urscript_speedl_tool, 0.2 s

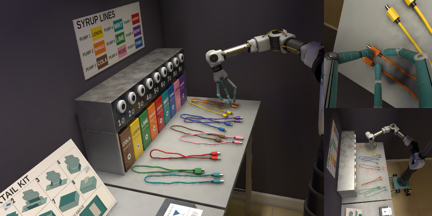R 337 763 1720, 31 93 -19, -79 37 50, 29, tips 0 -21 199, 18 11 200, -18 11 199. Base. Camera 1681, -4 41 91, 99 10 0

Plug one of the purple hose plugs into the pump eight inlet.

speedl(in_tool([-0.002, 0.017, 0.056, 0.01, 0.01, 0.00]), a=5)
rq_move(213)
set_thumb([0.000, 0.000, 0.000])
set_index([0.000, 0.000, 0.000])
set_middle([0.000, 0.000, 0.000])
set_base([0.000, 0.000, 0.00])
